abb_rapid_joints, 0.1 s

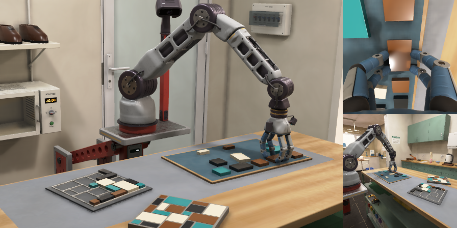R joints -21 43 91 0 47 23, 862 218 25, 0 0 -100, 100 -5 0, 41, tips 18 -28 146, 18 29 146, -18 28 146, -18 -28 146. Torso joints 405. Camera 1945 -1087 570, -77 59 -23, 60 80 2
MoveAbsJ [-20.6,43.1,90.5,0.3,46.5,23.1], vmax, fine, tool0;
g_MoveTo 41.1;
Set_thumb [18.2,-28.5,146.0];
Set_index [18.4,28.6,146.0];
Set_middle [-18.4,28.4,146.1];
Set_ring [-18.4,-28.4,146.2];
Set_torso [405.0];

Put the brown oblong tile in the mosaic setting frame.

MoveAbsJ [-20.6,42.3,90.3,0.2,47.5,23.2], vmax, fine, tool0;
g_MoveTo 26.0;
Set_thumb [18.2,-19.4,144.0];
Set_index [18.4,13.7,142.1];
Set_middle [-18.4,13.2,141.5];
Set_ring [-18.4,-12.6,141.7];
